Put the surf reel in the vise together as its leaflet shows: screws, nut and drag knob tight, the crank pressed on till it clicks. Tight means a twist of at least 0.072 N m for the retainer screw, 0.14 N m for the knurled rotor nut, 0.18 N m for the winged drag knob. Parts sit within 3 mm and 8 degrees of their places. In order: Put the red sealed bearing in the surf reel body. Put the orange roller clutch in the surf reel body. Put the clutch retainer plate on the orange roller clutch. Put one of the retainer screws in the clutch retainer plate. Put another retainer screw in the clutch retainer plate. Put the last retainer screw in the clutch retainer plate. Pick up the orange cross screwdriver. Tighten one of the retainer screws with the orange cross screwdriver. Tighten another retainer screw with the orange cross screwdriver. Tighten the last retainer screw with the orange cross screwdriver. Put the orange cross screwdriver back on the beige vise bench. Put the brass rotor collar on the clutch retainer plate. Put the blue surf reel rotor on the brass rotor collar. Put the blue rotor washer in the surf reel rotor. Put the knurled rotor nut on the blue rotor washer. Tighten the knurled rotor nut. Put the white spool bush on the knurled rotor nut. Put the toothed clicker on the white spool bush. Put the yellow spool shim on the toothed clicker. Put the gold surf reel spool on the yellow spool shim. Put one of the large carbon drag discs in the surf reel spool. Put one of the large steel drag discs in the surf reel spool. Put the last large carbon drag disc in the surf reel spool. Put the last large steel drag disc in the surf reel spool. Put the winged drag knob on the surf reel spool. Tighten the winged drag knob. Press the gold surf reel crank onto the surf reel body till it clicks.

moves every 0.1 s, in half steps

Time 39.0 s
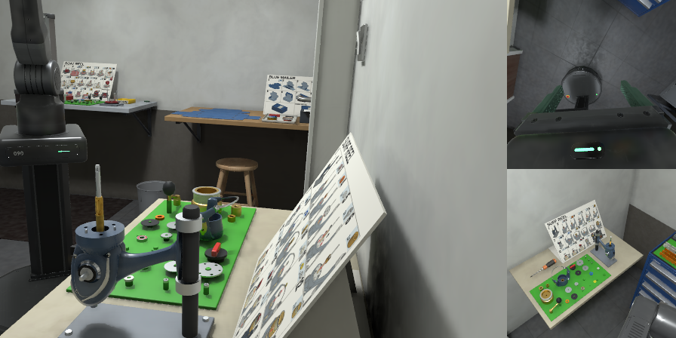C514 R332515496500600500410500457110e333419581

R500498503
B501499502
B505495506
R500500500 B510490512
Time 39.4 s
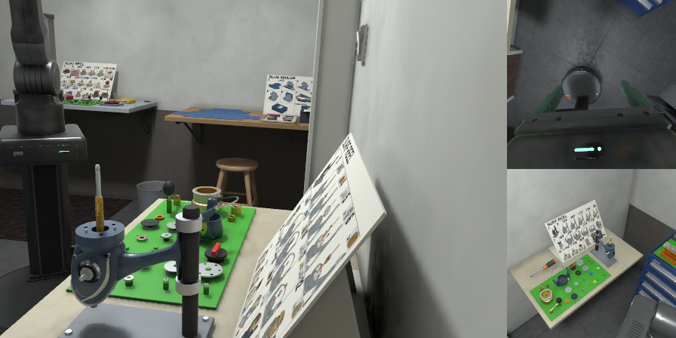C514 R333515495500600500410500456110e333419580

B516485518
B521481524
B526477530
B530473536
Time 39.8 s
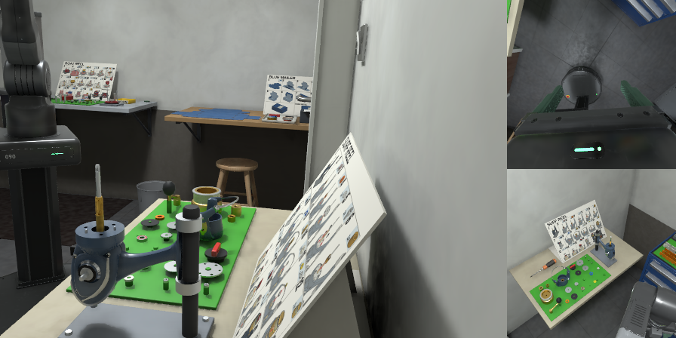C514 R339515484500600500414500449110e332419570

B534469541
B538465545
B542462549
B546460552
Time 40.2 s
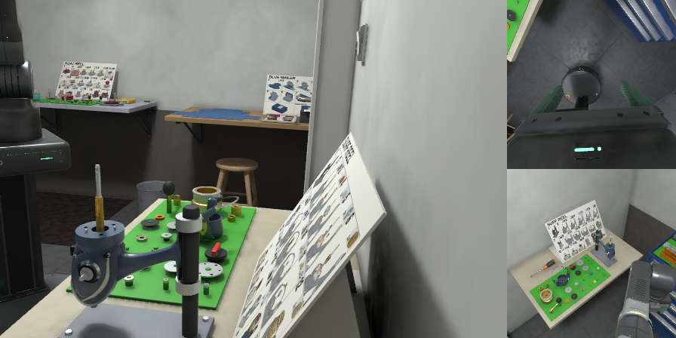C514 R351515468500600500421500439110e333419550

B548458556
B550456559
B552454560
B554453561
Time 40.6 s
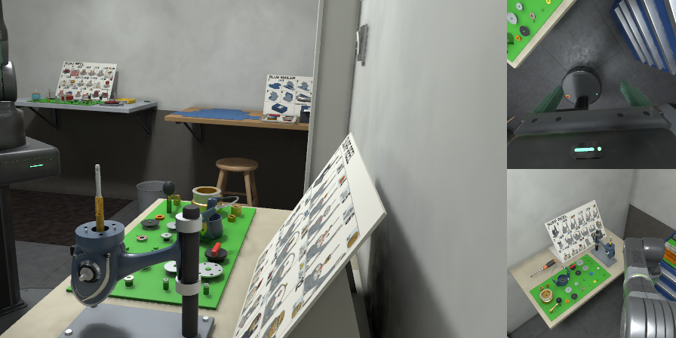C514 R373515445500600500435500424110e339419526

B555453563
B555453563
B554453563
B553454562
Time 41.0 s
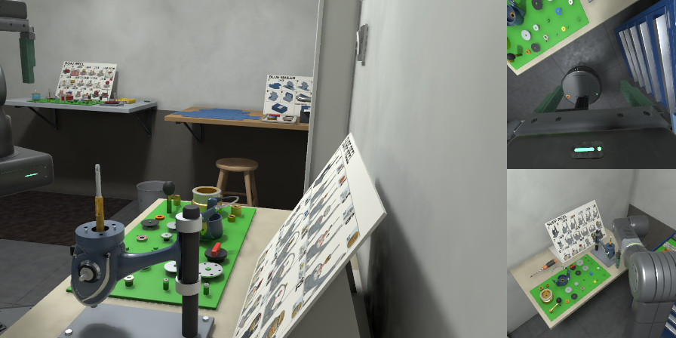C514 R399515427500600500450500413110e350419500

B552455560
B550456557
B547458554
B544461551
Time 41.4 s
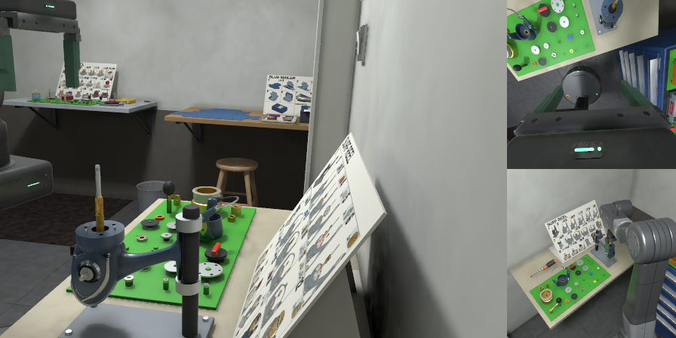C514 R425515415500600500466500406110e364419479

B541464548
B537467544
B533471538
B528475533
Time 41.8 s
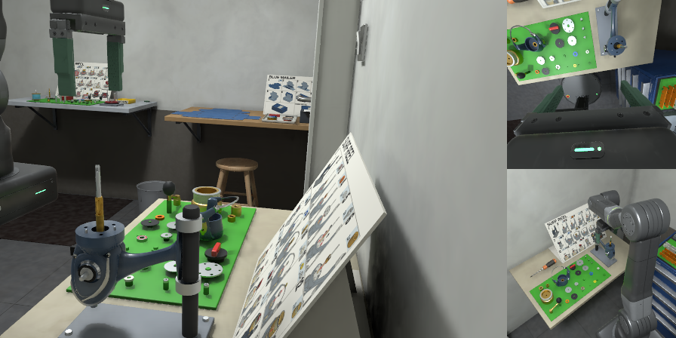C514 R443515411500600500477500403110e377419465

B523478528
B518482522
B514487516
B509492510
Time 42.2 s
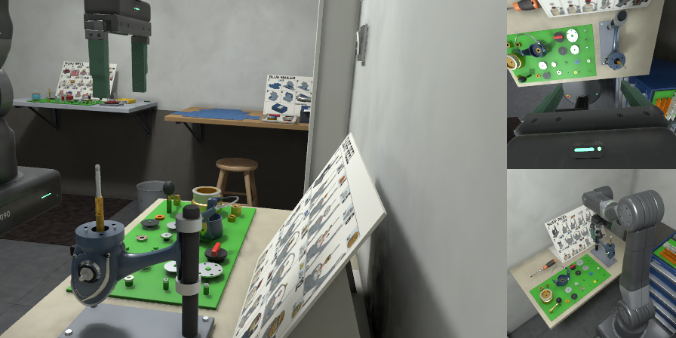C514 R455515408500600500484500401110e385419458

hold
hold
hold
hold
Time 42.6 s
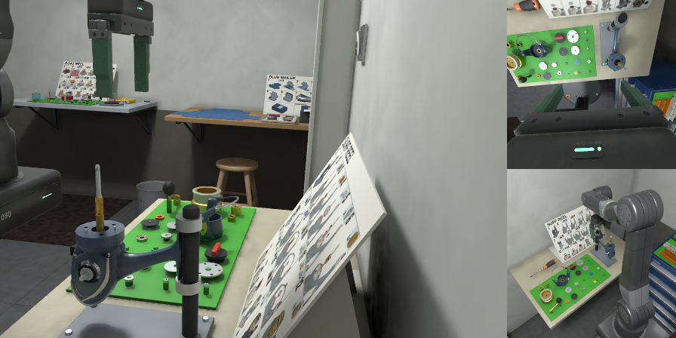C514 R455515409500600500484500401110e386419457

hold
R497518516500506500489
R493542533500514500467
R491564550500524500500
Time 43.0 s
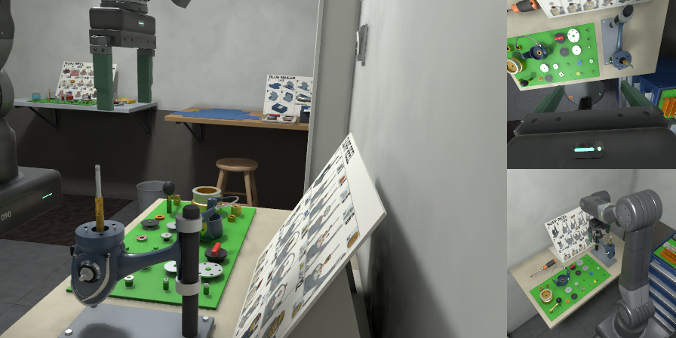C514 R454520412500600500480500402110e386419458

R489580562500530500460
R487588568500534500460
R487588568498536499460
R487588568500536497500
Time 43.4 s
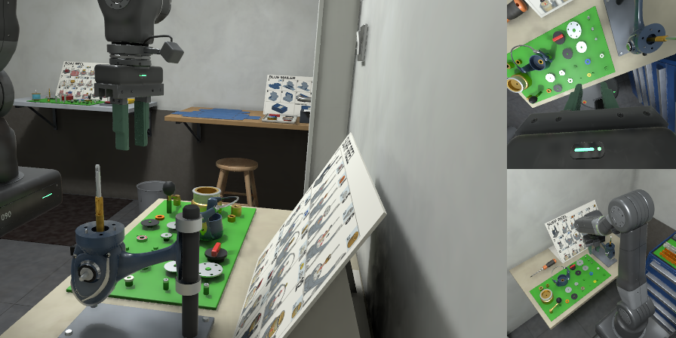C514 R452541428500600499453499412034e391420460

R485590566501536498500
R487592565500536500500
R488592566500536500500
R490592570501536498500
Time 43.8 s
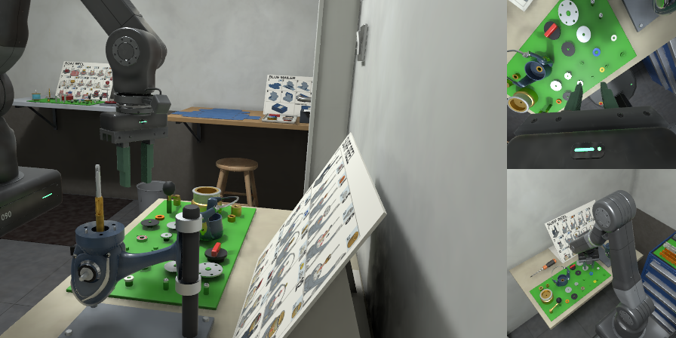C514 R449561442500600499431499428034e402424463

R491592569501536498500
R491584563501532498500
R489576556501528498500
R492564538500518500500
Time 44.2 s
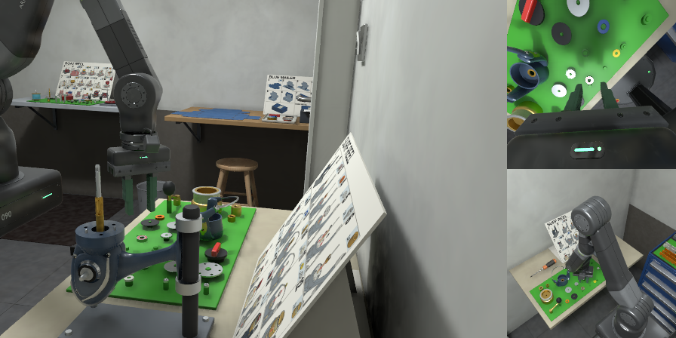C514 R447580455500600499416499446034e419433470

R496554517500510500500
R498536506
R497518503
R499506502
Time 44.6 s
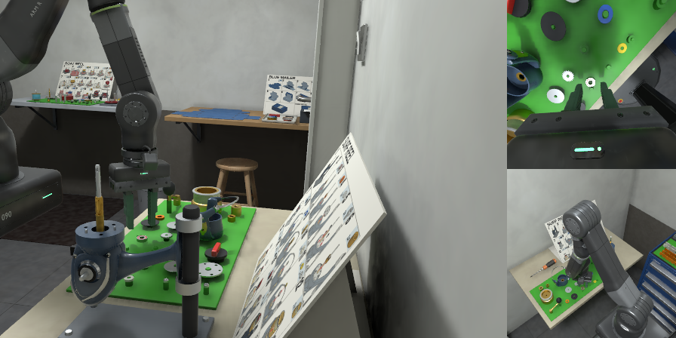C514 R447586457500600499415499448034e427439472

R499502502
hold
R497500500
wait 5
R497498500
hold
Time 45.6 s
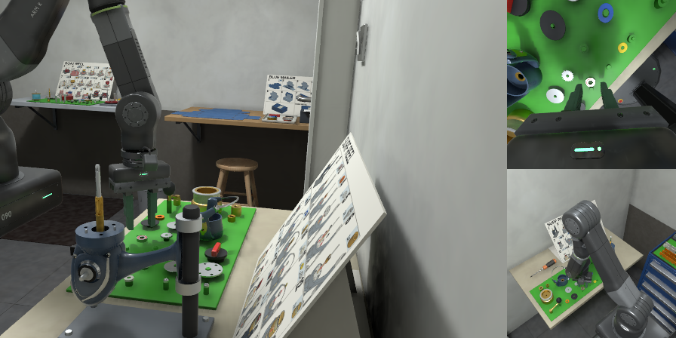C514 R447587457500600499415499448034e428439472

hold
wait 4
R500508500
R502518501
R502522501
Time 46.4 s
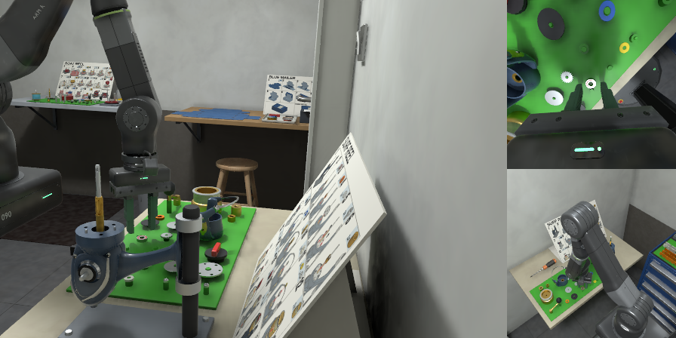C514 R447589457500600499415499448034e430441473

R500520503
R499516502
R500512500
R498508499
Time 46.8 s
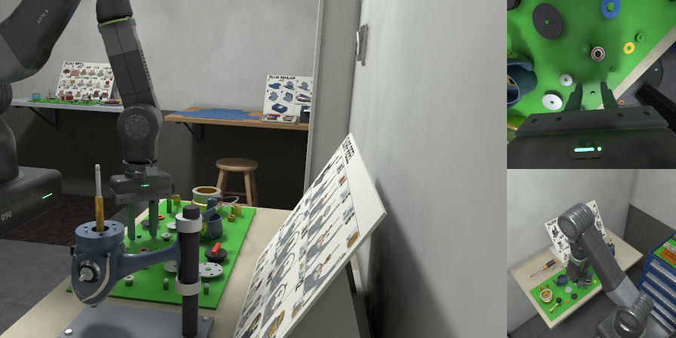C514 R448593457500600499415499448034e433444473

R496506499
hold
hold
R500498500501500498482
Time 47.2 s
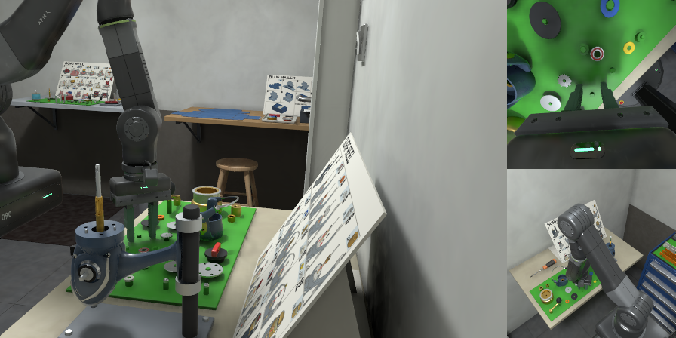C514 R447594457500600499415499448034e434445473

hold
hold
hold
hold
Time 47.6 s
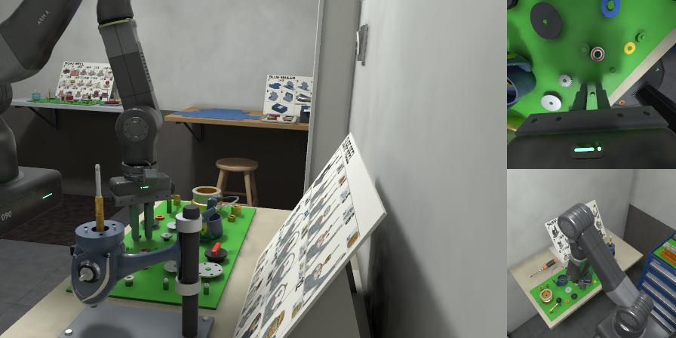C514 R447594457500600500415500448016e434445473

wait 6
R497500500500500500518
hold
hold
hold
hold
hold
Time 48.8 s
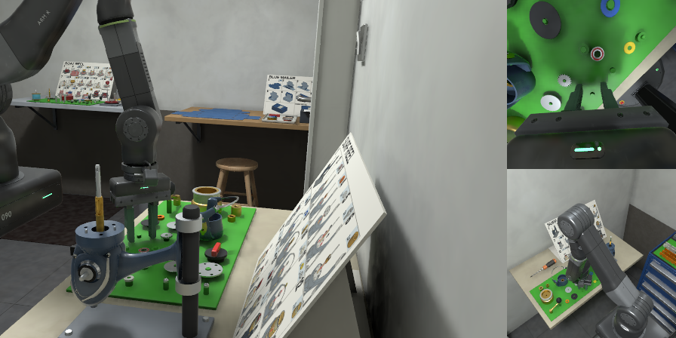C514 R447594457500600500415500448034e434445473

R498488499
R498472496
R499466489500486500500
R503476481500460500500
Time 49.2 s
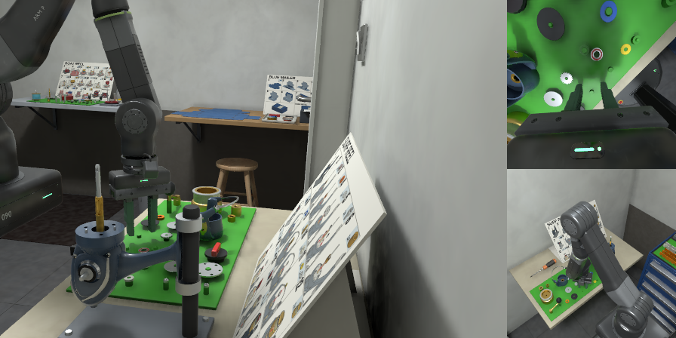C514 R448589456500600500417500444034e430441472

R505488473500440500500
R507494467500430500500
R507496464499428502500
R506496465499426502500
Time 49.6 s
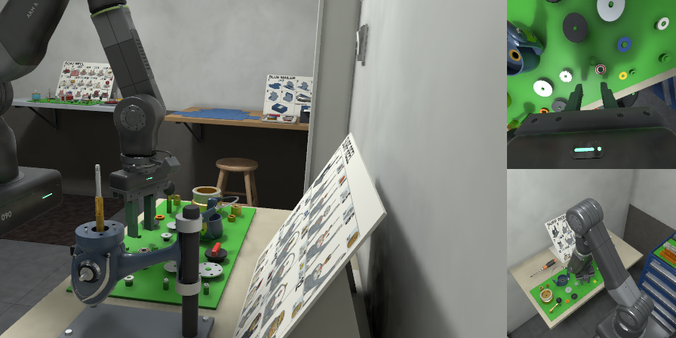C514 R449587449500600500453500412034e429440466

R508494470500428500500
R506496474500434500500
R505498478500444500500
R503498481500454500500
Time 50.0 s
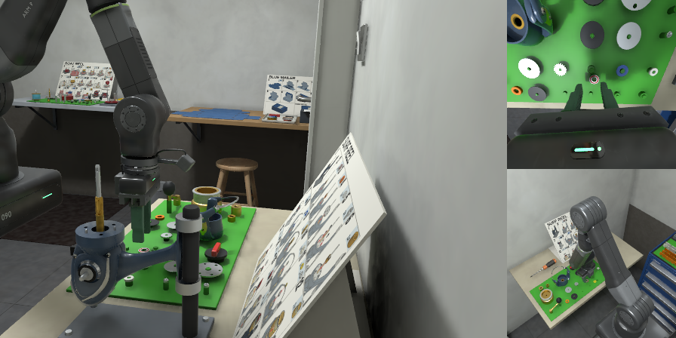C514 R451587444500600500501500400034e429440462

R502496486498468499500
R501498490498480499500
R500498494500488500500
R498498499500494500500
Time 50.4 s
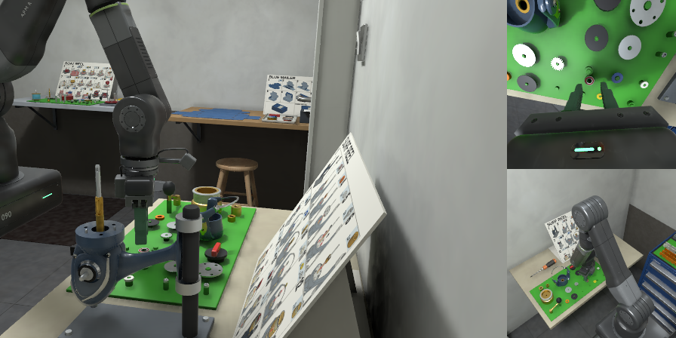C514 R452586441500600500519500402034e429440460

R497498500
hold
hold
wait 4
R502508504
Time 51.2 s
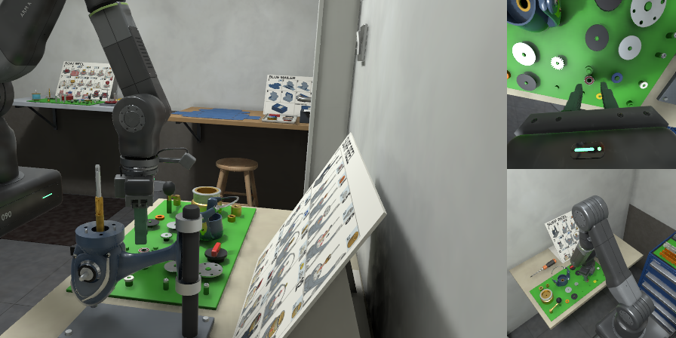C514 R451586441500600500520500402034e429440460

R503518508
R502526507
R499528504
R500522503
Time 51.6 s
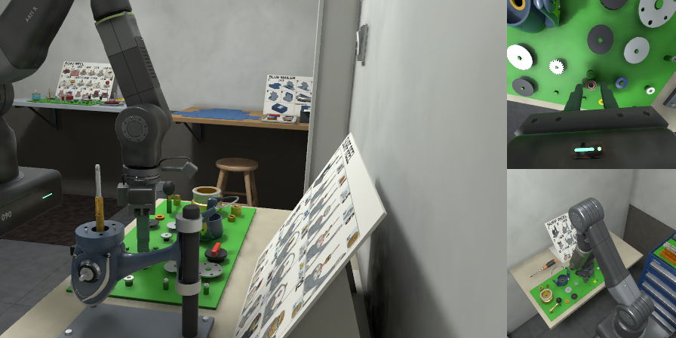C514 R452592442500600500520500402034e433444461

R499514502
R500508500
hold
R500502500
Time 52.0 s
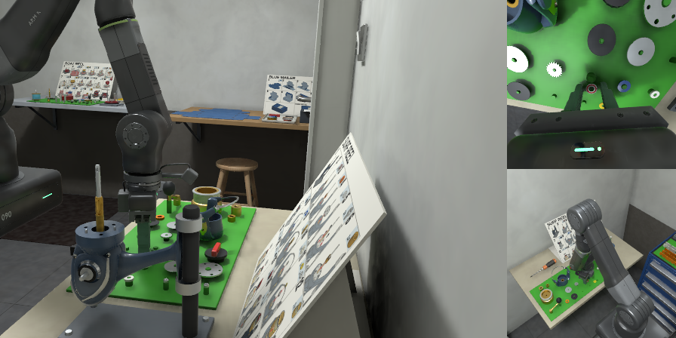C514 R452594443500600500520500402034e435446461

R497500500500500500482
hold
hold
hold
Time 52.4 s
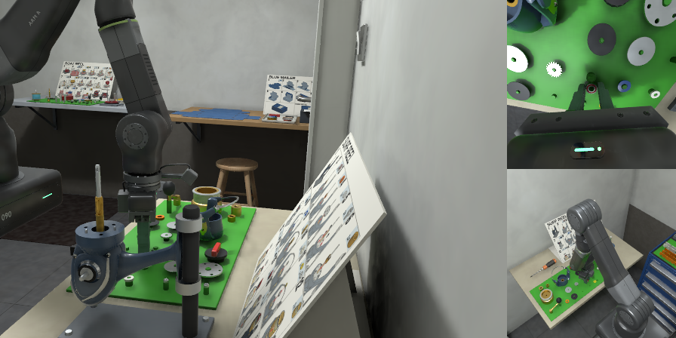C514 R452594443500600500520500402021e436446461

hold
hold
R500500500500500500494
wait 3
R499484502
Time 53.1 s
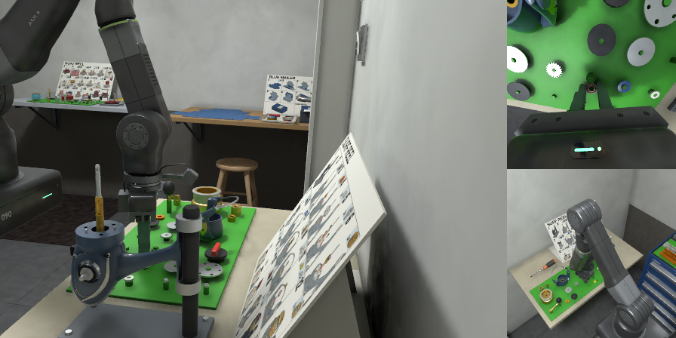C514 R452594442500600500520500402021e436446461

R497464500
R498438490
R499420473
R499410446
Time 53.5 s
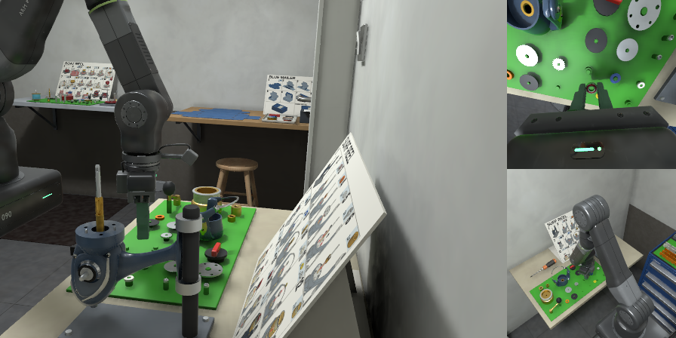C514 R452582440500600500520500402021e425437460

R497410424
R495414417
R497416421
R497416421
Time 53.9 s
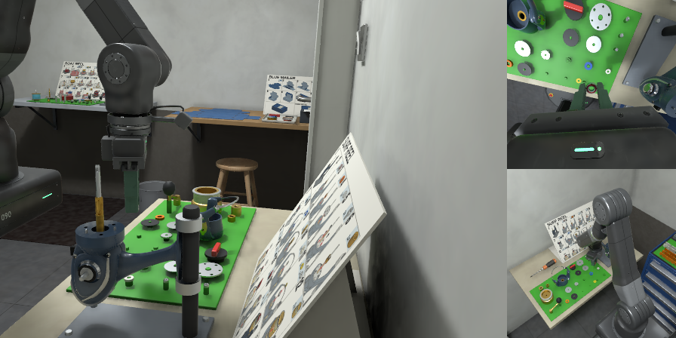C514 R452563423500600500520500402021e409428453

R496416418
R495414417
R495414417
R498414416
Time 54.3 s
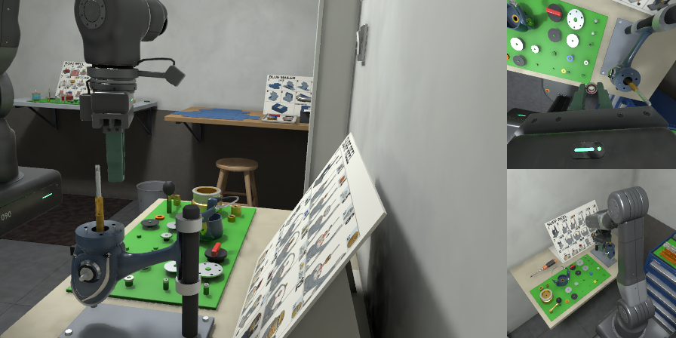C514 R451544405500600500520500402021e398424449

R502418418
R501428425
R499446433
R499486455
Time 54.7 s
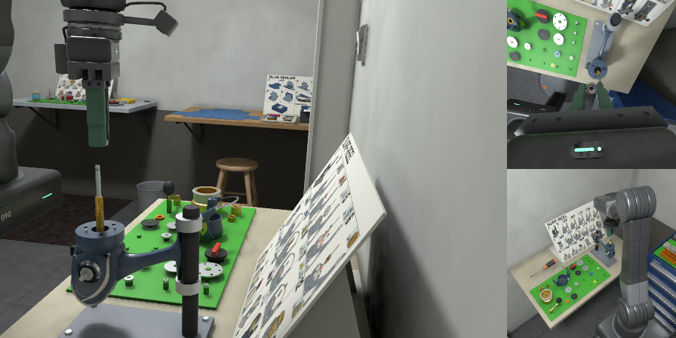C514 R451529388500600500520500402021e395424445

R500522476
R501528493
R499518502
R497510503
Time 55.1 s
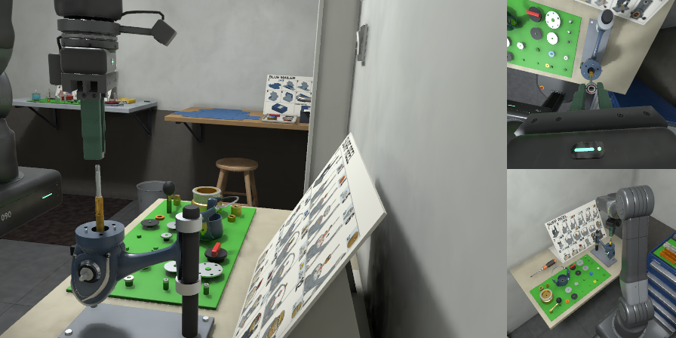C514 R451533385500600500520500402021e398425442

hold
R499502502
hold
hold
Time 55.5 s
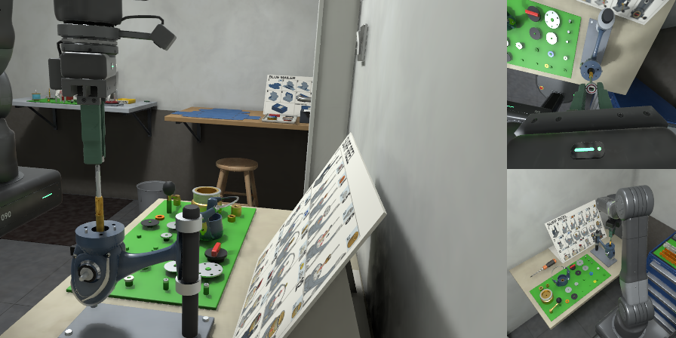C514 R451534385500600500520500402021e398426442

hold
hold
hold
R499496504
hold
R497498503
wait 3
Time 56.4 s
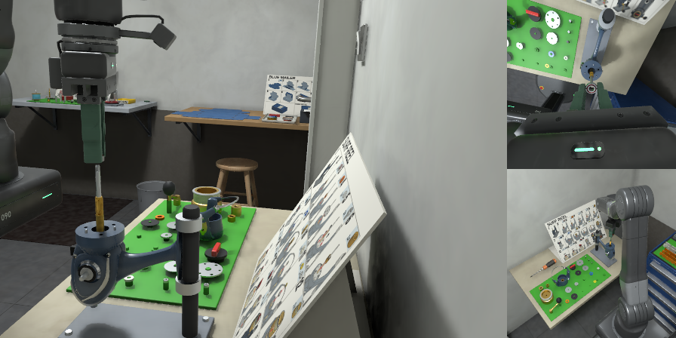C514 R451534385500600500520500402021e398426442

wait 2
R500516503
R502534504
R500542503
R499540502
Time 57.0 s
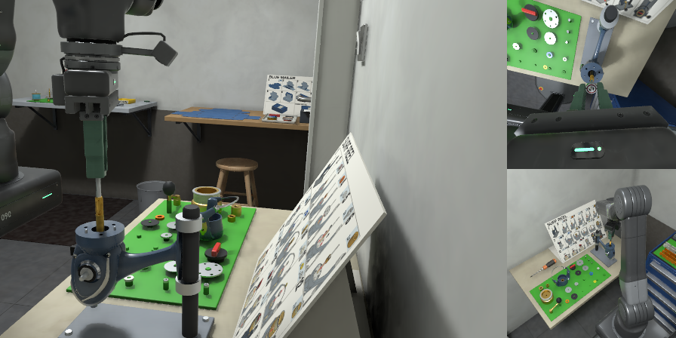C514 R452540385500600500520500402021e401427440

R500530503
R500518503
R500508503
R499504502
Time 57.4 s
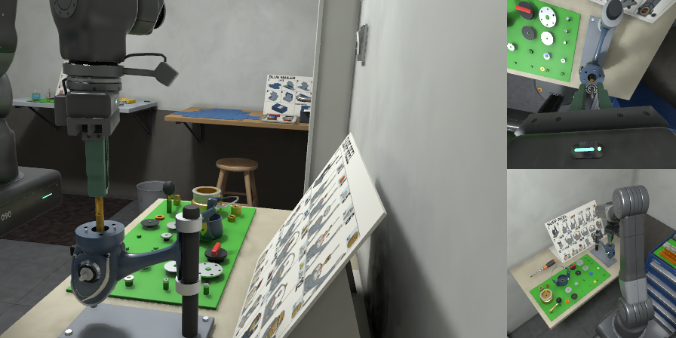C514 R452545385500600500520500402021e403429439

hold
hold
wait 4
R499500502
R497506500
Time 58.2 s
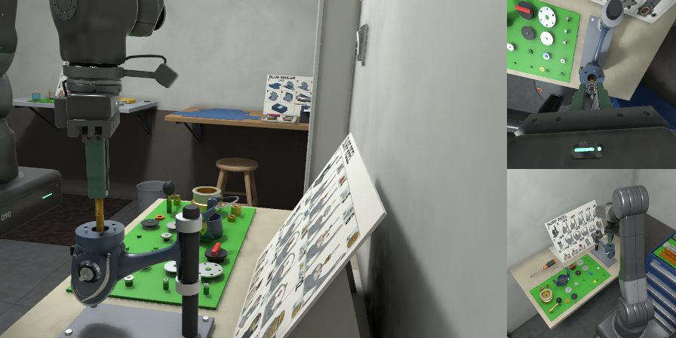C514 R452546385500600500520500402021e404429439

R497510500
R497508500
R499508502500498500500
R497508503
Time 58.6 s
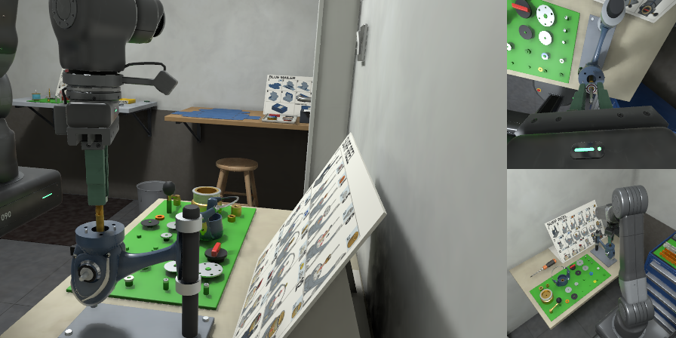C514 R452548385500600500520500402021e405430438

R497508503
R497508503
R497510503
R499510504
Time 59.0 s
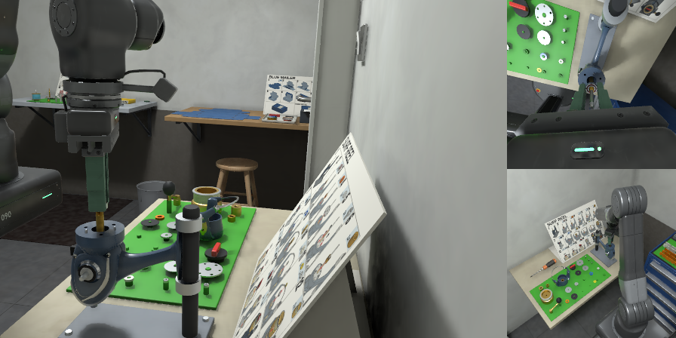C514 R452551385500600500521500402021e406430437

R497510503
R497508503
R497508503
R497508503
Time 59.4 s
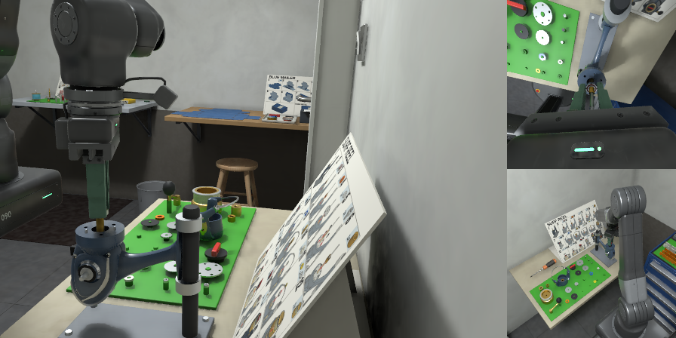C514 R452553385500600500521500402021e407431436

R497508503
R497508503
R497510503
R497510503
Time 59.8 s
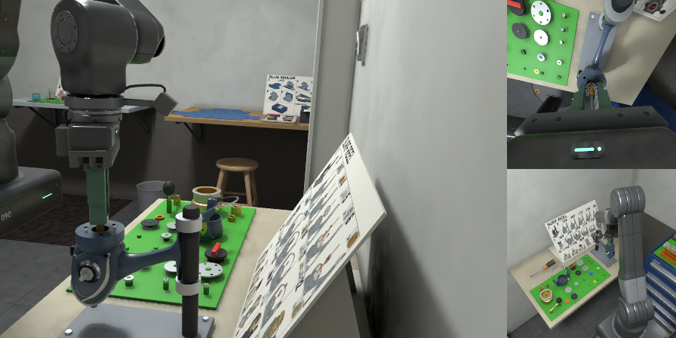C514 R452555385500600500521500402021e408432436

R497510503
R497508503
R497506503
hold
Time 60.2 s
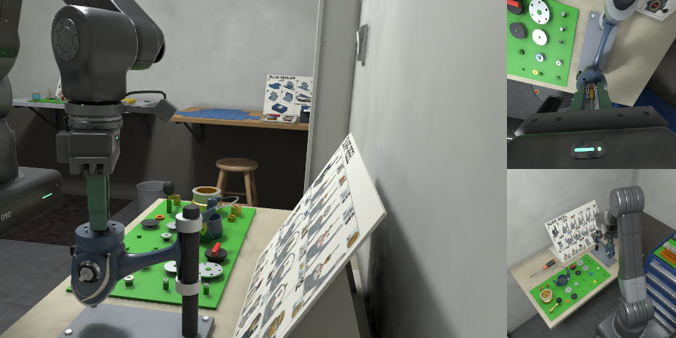C514 R452557385500600500521500402021e409433435

hold
R499498502
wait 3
R499498502498500499514
R499498502498500499509
R499498502500500500500
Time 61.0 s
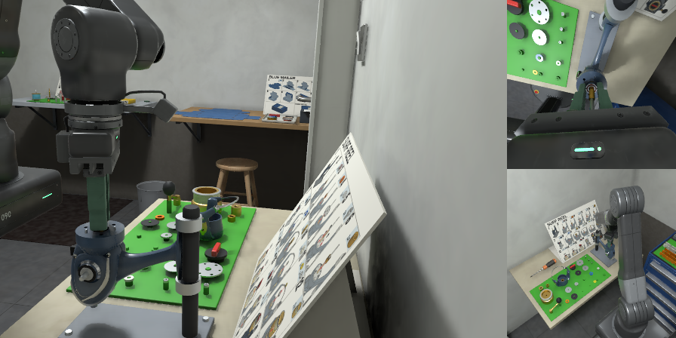C514 R452557385500600499521499402021e409433435

hold
hold
hold
R499490502
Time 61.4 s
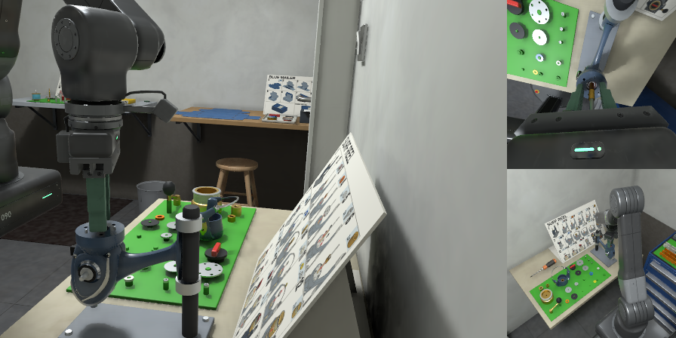C514 R452557385500600500521500402030e409433435

R500468503
R500440503
R496412502
R496392502
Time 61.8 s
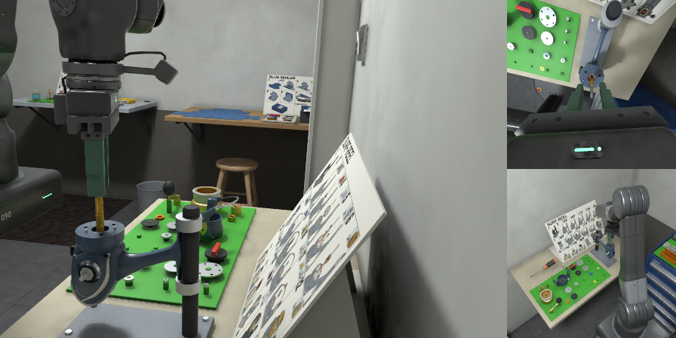C514 R452542385500600500521499402030e403428439

R499378504
R499392523500498500500
R496438560500492500500
R495490593502486501500
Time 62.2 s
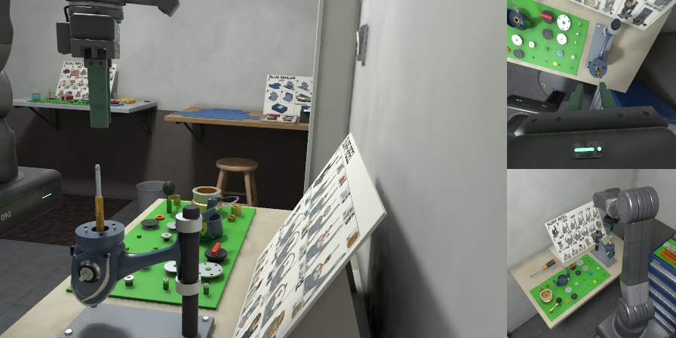C514 R452524394500600499525499403030e392422448

R496530607502484501500
R494554608500486500500
R493564607501486498500
R494566605501484498504
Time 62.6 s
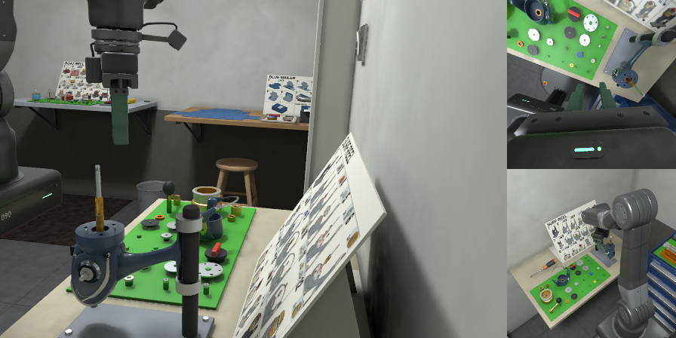C514 R451536417500600500535500406030e390420456

R494568603500484500500
R494568603500484500500
R497568602501484498500
R498568604503484500500
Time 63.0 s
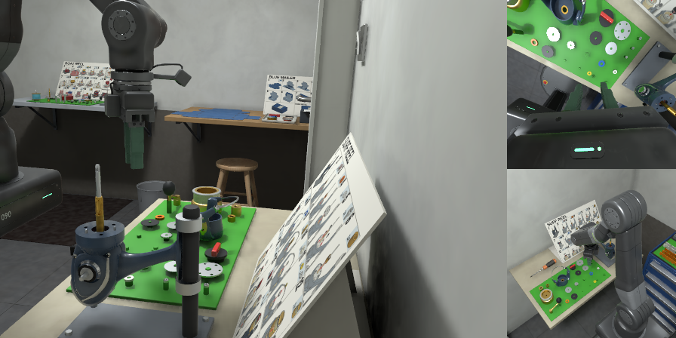C514 R450551439500600499547499411034e395421463

R499566607503486500500
R499562609501486498500
R499560609501484498500
R501560606501484498500
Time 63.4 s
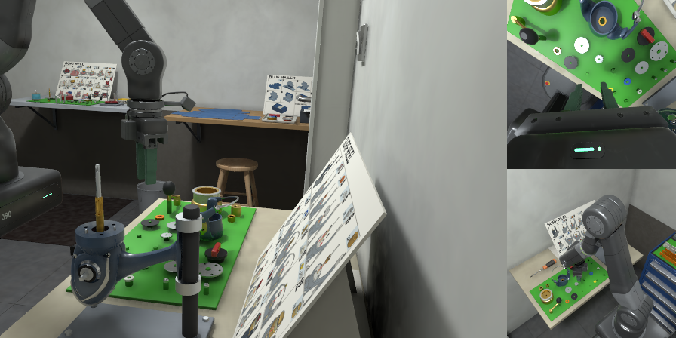C514 R450565463500600500556499417034e404425472

R503560605502484501500
R504560600502486501500
R500558592501486498500
R499554575501488498500
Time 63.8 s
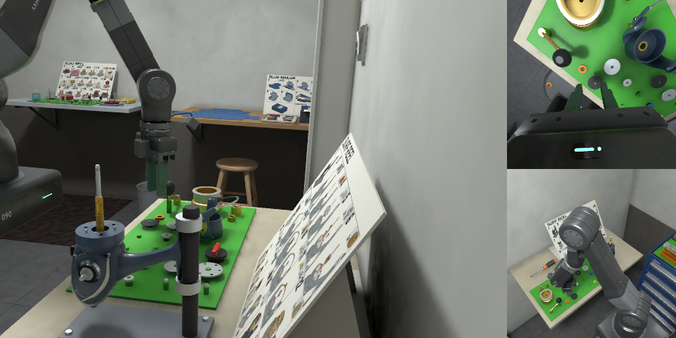C514 R450578483500600499565499424034e415432487

R500552550
R502546525503498500500
R499530510
R499516502
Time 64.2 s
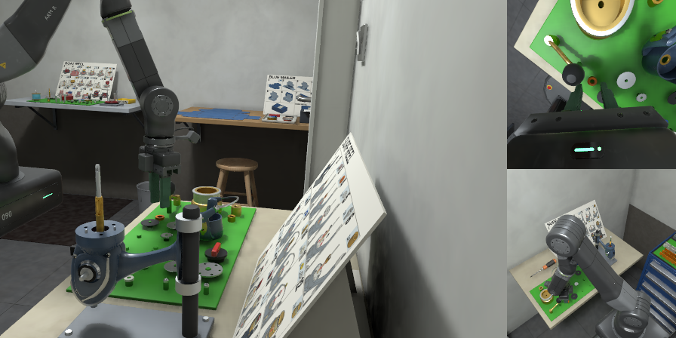C514 R450586489500600500566500425034e423439495

R498506499
R498504499
hold
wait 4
R500498497
